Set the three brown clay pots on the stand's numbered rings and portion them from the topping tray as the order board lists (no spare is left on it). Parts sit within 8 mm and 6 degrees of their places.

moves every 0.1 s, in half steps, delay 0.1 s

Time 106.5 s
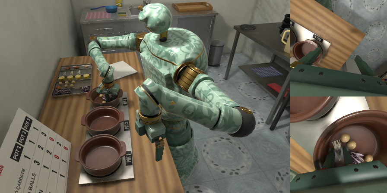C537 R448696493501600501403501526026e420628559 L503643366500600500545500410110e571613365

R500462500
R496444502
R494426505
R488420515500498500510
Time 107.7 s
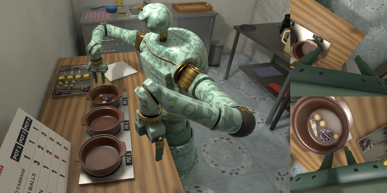C537 R426674522501600501401501514036e435616596 L503643366500600500545500410110e571614365

R438500584502490499500e545502555
R440502584502490499500
R440500584501490502500
R438498584501490502500
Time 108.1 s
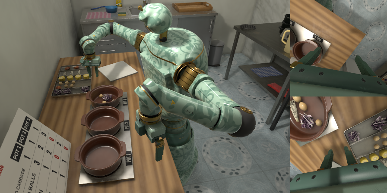C537 R413674540501600500400501506036e445618606 L503643366500600500545500410110e571613365

R436498585503490501500
R436500584503490501500
R437500583503490501500
R437500583503490501500
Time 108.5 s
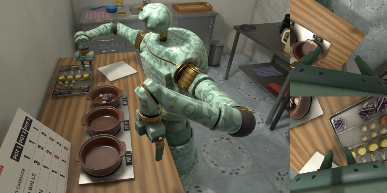C537 R399673559501600500400501498036e450620611 L503643366500600500545500410110e571613365

R436500584501490502500
R436502584501490502500
R436506581503490501500e488490490
R439514577504490503500
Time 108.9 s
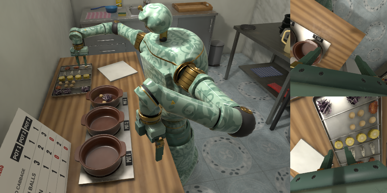C537 R387674575501600500400501491036e450620611 L503643366500600500545500410110e571613365

R444530575502492504500
R448548568503492501500
R461566550503494501500
R477578533
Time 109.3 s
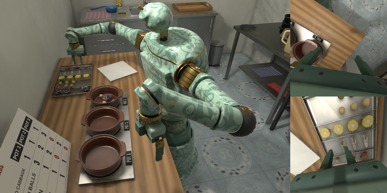C537 R374682592501600500401501484036e443620605 L503643366500600500544499410110e571613365

R489570517501498502500
R495558507
R498544501
R500530500
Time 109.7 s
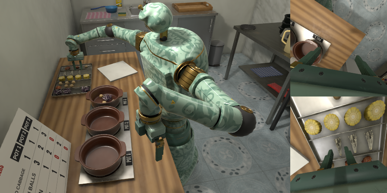C537 R371696595501600501401501483036e441624602 L503643366500600500544499410110e571613365

R500522500501500502500
R500518500
hold
R500502500
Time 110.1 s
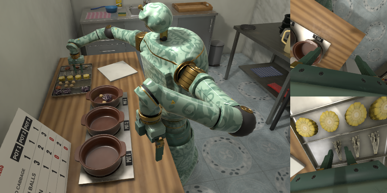C537 R371701595501600501401501483036e440625602 L503643366500600500544499410110e571613365

hold
hold
R501500502500500500497
R501500502500500500496
R500498500500500500497
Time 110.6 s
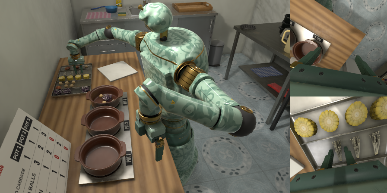C537 R371701595500600501401501483032e440625602 L503643366500600500544499410110e571613365

hold
R500498500500500500497
hold
R500500500500500500497
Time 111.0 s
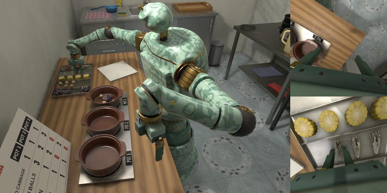C537 R371701595501600501401501483027e440625601 L503643366500600500544499410110e571613365

hold
R503498501500500500497
R503498501
R500500500500500500497
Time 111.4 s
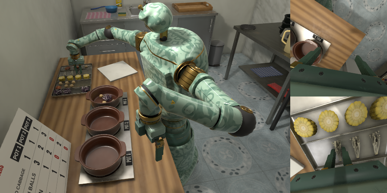C537 R371701595501600501401501483021e440625602 L503643366500600500544499410110e571613365

R500500500
R500498500500500500497
hold
R500498500500500500497
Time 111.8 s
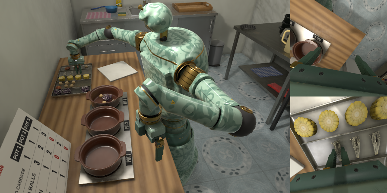C537 R371701595501600501401501483015e440625601 L503643366500600500544499410110e571613365

hold
hold
R503500501
hold
hold
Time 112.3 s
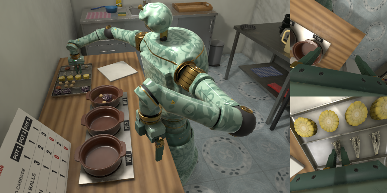C537 R371701595501600501401501483015e440625601 L503643366500600500544499410110e571613365

hold
R501490502
R501478502
R503464501
R502448499
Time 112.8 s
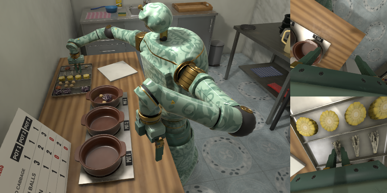C537 R371699595501600501401501483015e440624602 L503643366500600500544499410110e571613365

R503428494
R510416485
R522420464500498500500
R534434439
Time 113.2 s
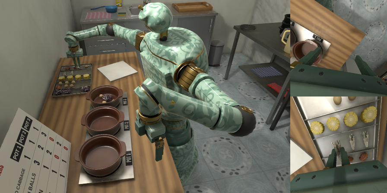C537 R372684594500600501401500483015e443620605 L503643366500600500545499410110e571613365

R542456426500498500500
R548476420500496500500
R553492416499496498500
R555500412499496498500e497492499
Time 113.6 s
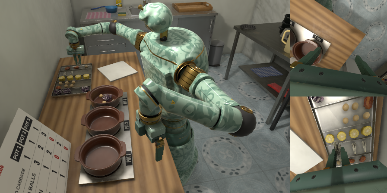C537 R381674578499600501402499481015e447619608 L503643366500600500545499410110e571613365

R554504410
R552502409499496498500
R551500412
R552498414499496498500
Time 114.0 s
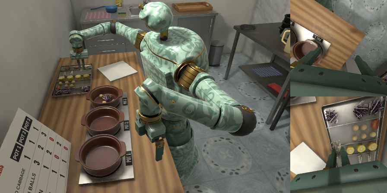C537 R393674556499600502403500478015e445617606 L503643366500600500545499410110e571612365

R553498416499496498500
R553498416499496498500
R554500413499496498500e467486463
R553500411497496499500
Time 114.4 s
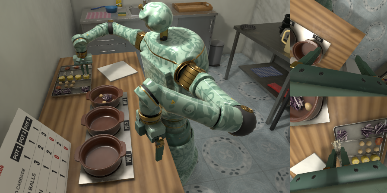C537 R403673540500600502403500475015e440617602 L503643366500600500545499410110e571612365

R552498409
R553498411499496498500
R554500413499496498500
R554504413499496498500
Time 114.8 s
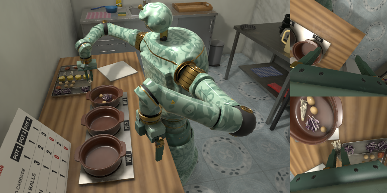C537 R415673518500600502404500472015e429614586 L503642366500600500544499410110e571613365

R552512414
R549524418497496499500
R535546438
R523568466
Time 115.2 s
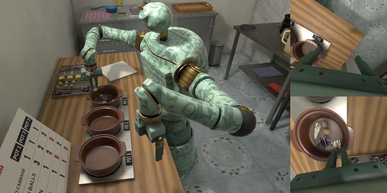C537 R425676502500600502405500470015e424615573 L503643366500600500544499410110e571613365

R512568485
R506556495
R504542500
R501532502
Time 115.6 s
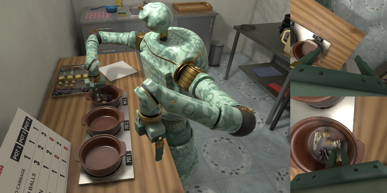C537 R428691497500600501405501470015e422623567 L503643366500600500544499410110e571613365

R499524503
R501518502
hold
R500502500
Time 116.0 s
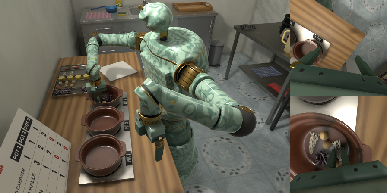C537 R428696497500600501405501470015e422625567 L503643366500600500545500410110e571613365

hold
hold
R501498502500500500511
hold
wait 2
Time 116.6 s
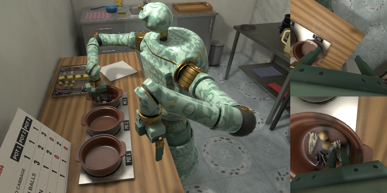C537 R428696497500600501405500470015e422625567 L503643366500600500545500410110e571613365

hold
hold
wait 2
R502492499
R502480499
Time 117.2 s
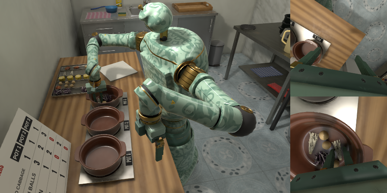C537 R428696497500600501405500470026e422625567 L503643366500600500544500410110e571613365

R500464500
R499450503
R497430506501502502500
R492420511502506499528
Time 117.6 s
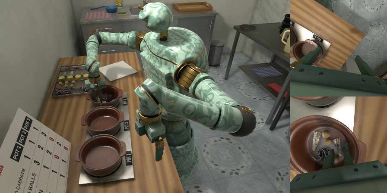C537 R428688497500600501405500470026e422622568 L503643366500600500544500410110e571613365

R481436524502518499500
R468460537500528500500
R462480543500532500500
R462492545500534500500
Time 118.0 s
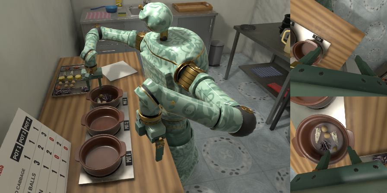C537 R422674504500600501401500485054e425615577 L503643366500600500544500410110e571613365

R465500545502534499500e516496539
R465500545502534499500
R463500546501534502500
R463500546501532502500
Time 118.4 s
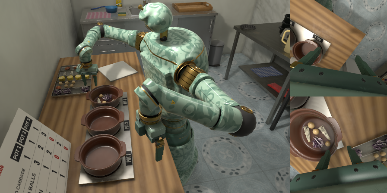C537 R414674514501600501401501512054e429615585 L503643366500600500544500410110e571613365

R463500546500532500500
R462502545500534500500
R463508546500534500500
R464516548501532502500
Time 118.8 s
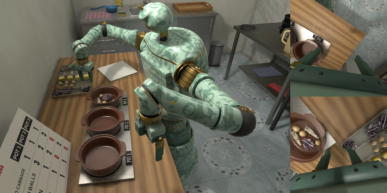C537 R407674522501600501406501534054e432616590 L503643366500600500544500410110e571613365

R463528546501532502500
R466538543500532500500
R476552531500524500500
R487560518501514502500
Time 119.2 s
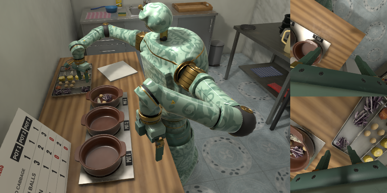C537 R399681533501600500417501556054e435619595 L503643366500600500545500410110e571613365

R495552507
R499540503
R501528502500500500500
R502518499
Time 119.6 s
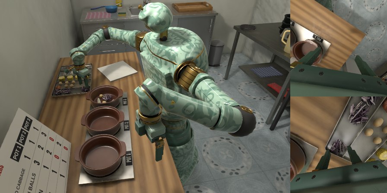C537 R397693535501600501421500561054e434624595 L503643366500600500545500410110e571613365

R502508499
hold
hold
R502502499
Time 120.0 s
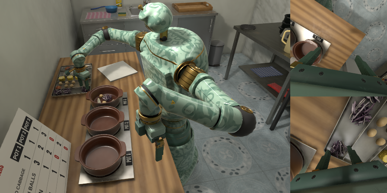C537 R397695535501600501421500561054e434624595 L503643366500600500544500410110e571613365

R502504499
R501506502
R501508502
R503510501
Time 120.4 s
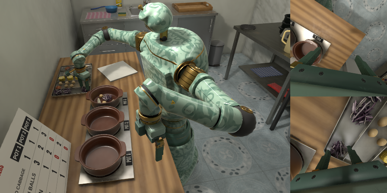C537 R397696535501600501421500561054e434625594 L503643366500600500544499410110e571613365

R502510499
R502510499
R500510500
R501510502
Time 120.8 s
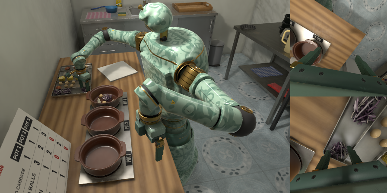C537 R398698535501600501421500561054e434626594 L503643366500600500544499410110e571613365

R501508502
R501506502
hold
R500500500
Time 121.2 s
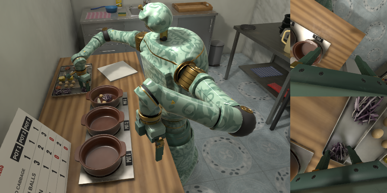C537 R398700535501600501421500561054e434626594 L503643366500600500544499410110e571613365

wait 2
R500500500500500500497
R500500500500500500496
R501498502500500500508
R503498501500500500497
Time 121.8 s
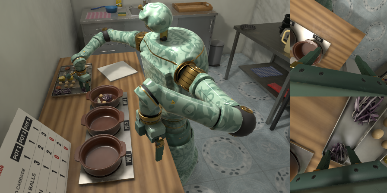C537 R397700535501600501421501561050e434626594 L503643366500600500544499410110e571613365

hold
R500500500500500500497
hold
hold
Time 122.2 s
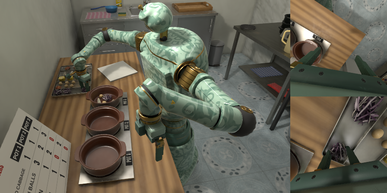C537 R398700535501600501421501561046e434626594 L503643366500600500544500410110e571613365

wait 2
R500492500
R500482500
R500464500
R500448500
R502430495500498500500
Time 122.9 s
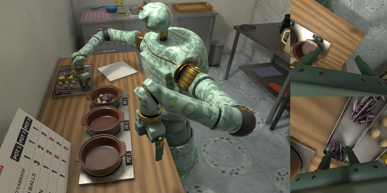C537 R397696535501600501421500561046e434625594 L503643366500600500544499410110e571613365

R507418487500496500500
R518424466500492500500e491466487
R531438443500488500500
R538458430500486500500
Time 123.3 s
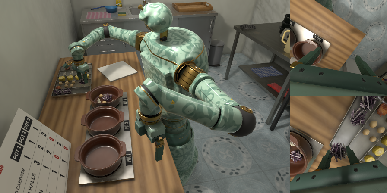C537 R399680531501600500419500559046e434619594 L503643366500600500545499410110e571613365

R542478421500484500500
R545490418500482500500
R545496413499482498500
R546498410499482498500
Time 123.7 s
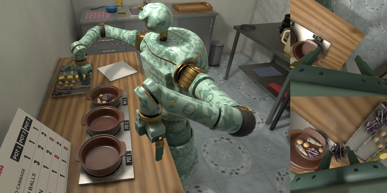C537 R408674514500600501412500548046e428616583 L503642366500600500545499410110e571613365

R546498410500482500500
R548498411500482500500
R550498410499482498500
R546498412497482499500
